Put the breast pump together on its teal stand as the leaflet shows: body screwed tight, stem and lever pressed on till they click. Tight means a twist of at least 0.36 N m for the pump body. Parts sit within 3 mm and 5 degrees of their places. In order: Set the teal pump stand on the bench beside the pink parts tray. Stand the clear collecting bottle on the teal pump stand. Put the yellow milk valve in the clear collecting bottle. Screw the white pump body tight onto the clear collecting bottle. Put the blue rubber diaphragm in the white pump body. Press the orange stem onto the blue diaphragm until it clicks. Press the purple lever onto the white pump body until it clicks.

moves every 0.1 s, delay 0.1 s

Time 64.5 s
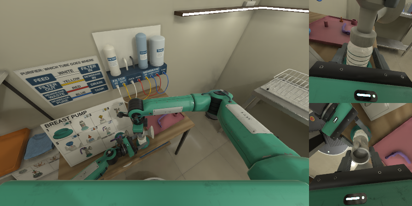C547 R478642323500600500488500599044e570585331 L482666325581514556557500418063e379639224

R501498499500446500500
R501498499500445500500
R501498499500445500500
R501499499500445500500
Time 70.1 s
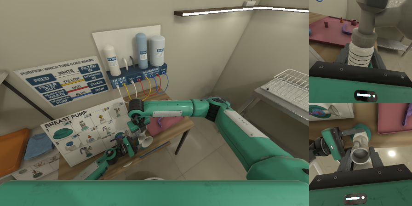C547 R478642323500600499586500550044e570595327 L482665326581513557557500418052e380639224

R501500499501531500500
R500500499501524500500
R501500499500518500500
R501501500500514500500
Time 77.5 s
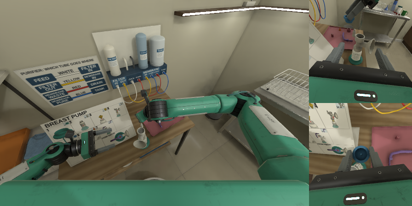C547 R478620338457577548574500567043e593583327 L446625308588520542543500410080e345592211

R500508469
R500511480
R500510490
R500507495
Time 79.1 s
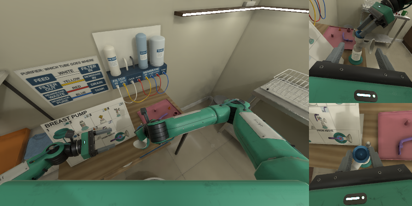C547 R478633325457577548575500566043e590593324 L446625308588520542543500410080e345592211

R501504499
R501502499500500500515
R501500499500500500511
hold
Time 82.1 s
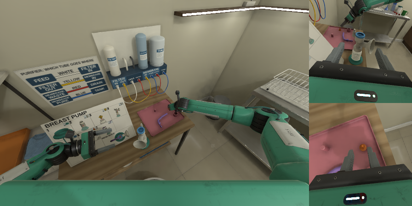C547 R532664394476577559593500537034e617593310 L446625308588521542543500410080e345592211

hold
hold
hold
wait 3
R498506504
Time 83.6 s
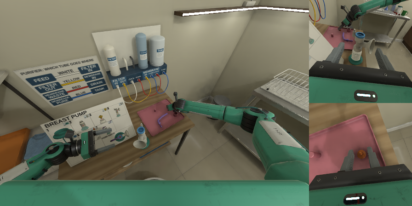C547 R530673401476577559593500537034e610596313 L446625308588520542543500410080e345592211

hold
R500498499501500500466
hold
hold
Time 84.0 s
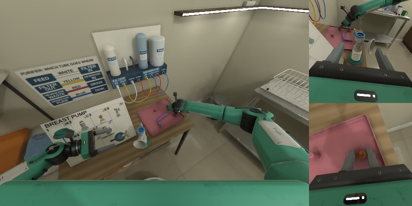C547 R530674401476577560593500537020e610597313 L446625308588520542543500410080e345592211

hold
hold
R501495499
R501489499
R501484500
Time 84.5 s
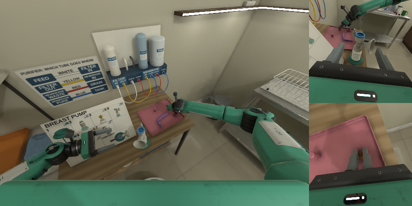C547 R530672401476576560593500537012e610596313 L446625308588520542543500410080e345592211

R501483500
R501487500
hold
hold
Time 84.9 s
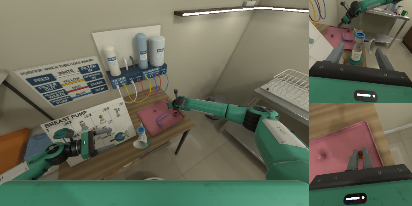C547 R530667401476576560593500537012e612594313 L446625308588520542543500410080e345592211

hold
R495495491
R488490482e502497500
R481482473500499500500
R476476466499497500500
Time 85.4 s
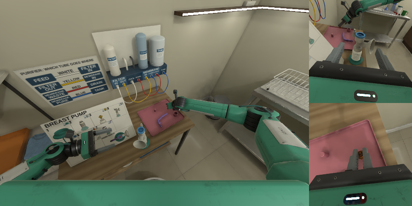C547 R528665398476576560593500537012e612593313 L446625308588521542543500410080e345592211

R474472462499495500500
R473470460500494500500
R475468461500494500500e502489503
R475466461499493500500e501486505
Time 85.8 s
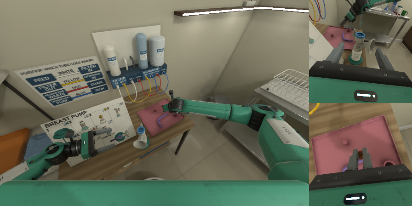C547 R517654383473577558591500542012e614591313 L446625308588520542543500410080e345592211

R476465463499493500500e499486506
R476465463500493500500e496488507
R474465463500493500500e493489509
R473466463499493500500e489489511
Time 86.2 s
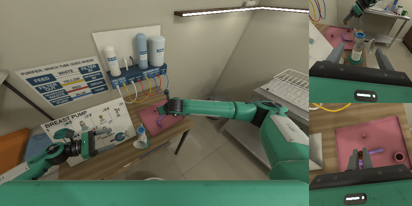C547 R507640367467577555586500551012e614586315 L446625308588520542543500410080e345592211

R472467462500493501500e486488512
R471469459500493501500
R471473456500493500500
R471479455500494500500
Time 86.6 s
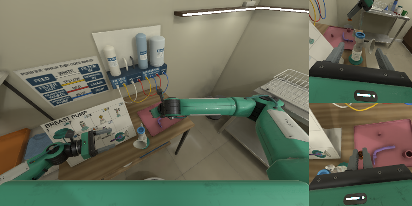C547 R495626350461577551580500560012e609581320 L446625308588520542543500410080e345592211

R471491455500495500500e469503514
R473503459500496500500e468508512
R479509468
R486510477
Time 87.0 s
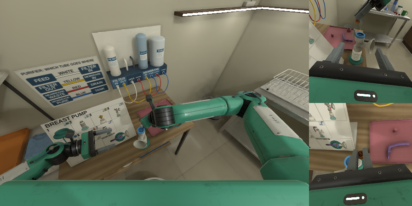C547 R482622332458577548576500566012e596583326 L446625308588520542543500410080e345592211

R493508485
R496504491
R498502494
R499501496
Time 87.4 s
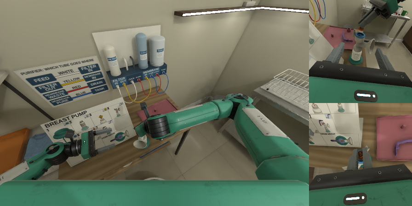C547 R478625325458577548575500566012e590587327 L446625308588520542543500410080e345592211

hold
hold
hold
R501504499
R501509499501500501500
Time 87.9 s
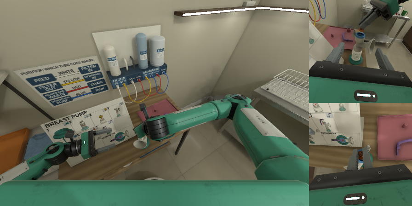C547 R477626325458577548575500566012e589588327 L446625308588520542543500410080e345592211

R501511499
R501509499
R501506499
R501503499
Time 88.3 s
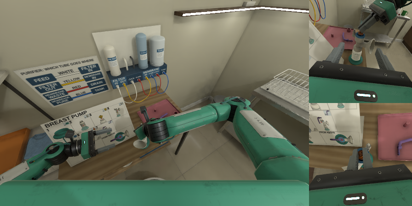C547 R477630325457576549575500566012e590591325 L446625308588520542543500410080e345592211

R501503500
R501504500
R501504499
R500504498
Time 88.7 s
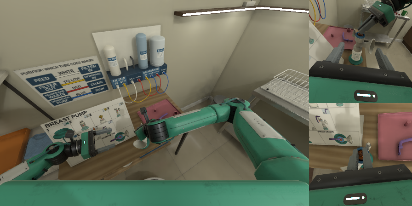C547 R477632325457576549575500566012e590592325 L446625308588520542543500410080e345592211

hold
hold
R501500500
R501498500e501496502
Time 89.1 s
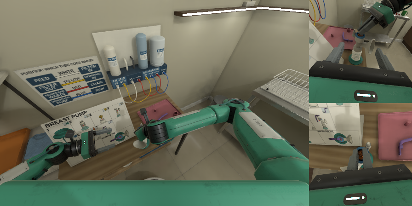C547 R477633325457576549575500566012e590592325 L446625308588520542543500410080e345592211

R501496499e500495502
R501495498e500495502
R501496499e500497501
R501498499
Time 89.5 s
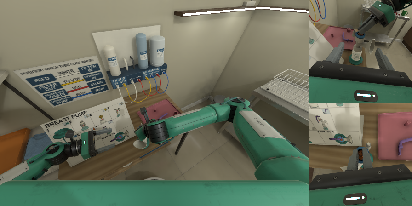C547 R477631325457576549575500566012e590591325 L446625308588520542543500410080e345592211

hold
hold
R501502499
R501504498
hold
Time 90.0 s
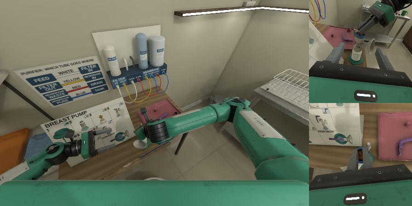C547 R477632325457576549575500566012e590591325 L446625308588520542543500410080e345592211

R501500499500500500514
R501500499500500500512
hold
hold
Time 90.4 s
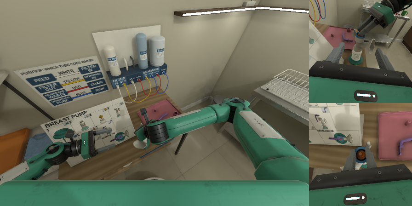C547 R477633325457576549575500566024e590592325 L446625308588520542543500410080e345592211

R501497499
R503489498
R507480498
R514472505502497496500
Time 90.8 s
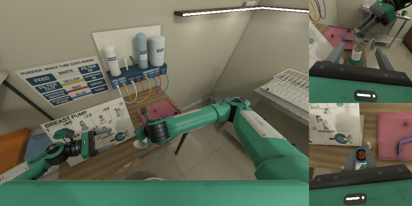C547 R478630324457576549575500566024e590591325 L446625308588520542543500410080e345592211

R520468516503494491500
R525474530506487482500e515448507
R528484539508480473504e512439507
R529494546507475466500e505442506
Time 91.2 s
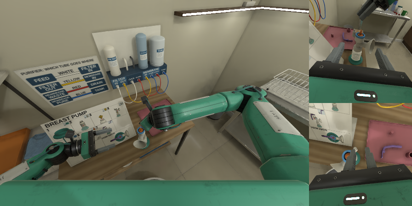C547 R486619334465580549563482575024e595576328 L446625308588520542543500410080e345592211

R528504546505472464500
R526516544503471464500
R525525542501469464500
R521534535497469465500
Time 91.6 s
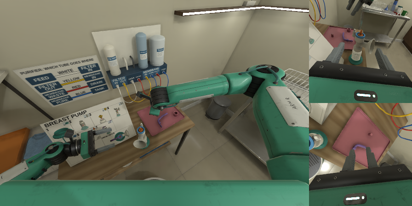C547 R498622353491589545511456589028e595555330 L446624308588520542543500410080e345591211

R518539528495469466505
R515545522492468466500
R513547517490469467500
R510549511489473472497
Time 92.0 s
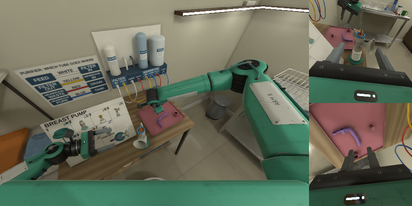C547 R505640365517591538451474583033e582553333 L446624308588520542543500410080e345591211

R508549506489478477500
R505544502492485486500
R503535501496493494500e483520500
R503524500499498498500
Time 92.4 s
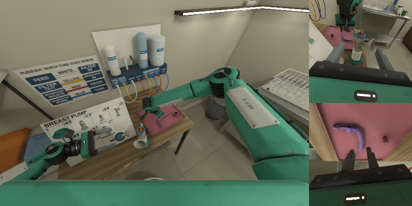C547 R507660368533588533426503567030e568561335 L446624308588520542543500410080e345591211

R501514499
R500507498
hold
R501499499
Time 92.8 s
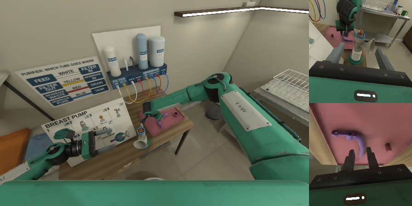C547 R508667368534588533425504567030e565567335 L446626308588520542543500410080e346592211

hold
R502500500
R504506503
R506513505
R506516506
